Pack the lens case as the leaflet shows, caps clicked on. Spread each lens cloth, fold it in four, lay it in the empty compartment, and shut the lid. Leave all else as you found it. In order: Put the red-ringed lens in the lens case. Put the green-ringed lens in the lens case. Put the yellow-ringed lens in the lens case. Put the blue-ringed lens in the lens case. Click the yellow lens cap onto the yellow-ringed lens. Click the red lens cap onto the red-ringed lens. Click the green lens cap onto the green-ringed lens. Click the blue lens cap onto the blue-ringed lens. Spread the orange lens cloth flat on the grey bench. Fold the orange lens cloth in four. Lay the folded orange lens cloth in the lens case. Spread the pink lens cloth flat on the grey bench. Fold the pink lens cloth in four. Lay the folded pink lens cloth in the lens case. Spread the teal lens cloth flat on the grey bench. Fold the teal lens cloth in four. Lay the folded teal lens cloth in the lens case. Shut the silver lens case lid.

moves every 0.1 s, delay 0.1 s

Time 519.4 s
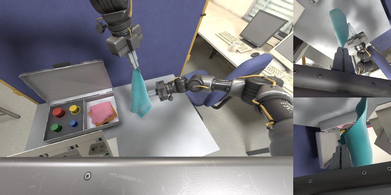C555 R497634345406531489511499401002e608583315 L489572337520598497562489578002e417494315 E500556

hold
hold
hold
hold
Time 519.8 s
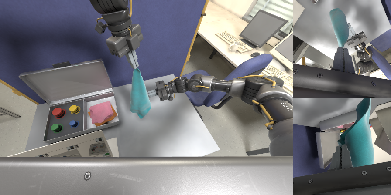C555 R497634345406531489512499401002e608583315 L489572337520598497562489578002e417494315 E500556

hold
hold
hold
hold
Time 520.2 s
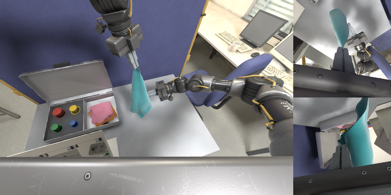C555 R497634345406531489512499401002e608583315 L489572337520598497562489578002e417494315 E500556

hold
R503498501501500499500 L499500500501504500500
R506497502501500497500 L498500501503507500500
R509494504501499494500 L497500501505512500500
R510493505501498493500 L496499501506515500500
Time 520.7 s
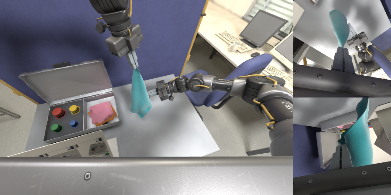C555 R498633346406533489511500401002e609580315 L489572337520598498567488573002e416493314 E500556

R511491507501498492500 L495499502506517500500
R512492506501499492500 L495500503506518500500
R512492506501499492500 L496500503507518500500
R513492506501499492500 L496500502507518500500e495495494
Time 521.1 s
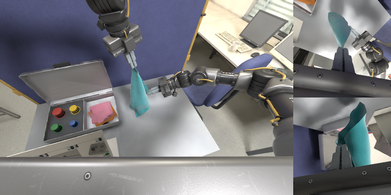C555 R503630348411543488513500401002e611572317 L487572338520598501582482555002e415492313 E500556

R513491506501498492500 L496499501507518500500e494495494
R513491506501498492500 L495499502507517499500e493496495
R512491506501498492500 L495500503507517499500
R512491507502498491500 L495501503506517499500
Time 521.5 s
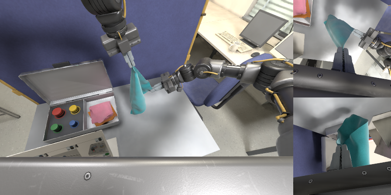C555 R507627350415551487515500401002e611566319 L486572338521598505591478535002e413491311 E500556

R512490509502499490500 L495502504506518500500
R514487511503499489500 L496503506506518500500
R514486511504498489500 L496503507506518499500
R515485512504498489500 L495504507506518499500
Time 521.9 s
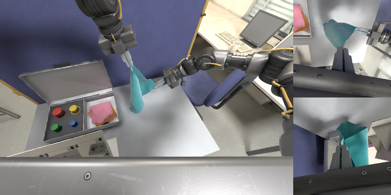C555 R512623353423562487517500401002e611557320 L484573340524597508596476510002e410491311 E500556

R514485511503498489500 L494504507506518499500
R514484511503499488500 L495504507506518499500
R515484511504498488500e491467504 L496504508506518499500
R515484511504498488500e491467503 L496504508506518499500
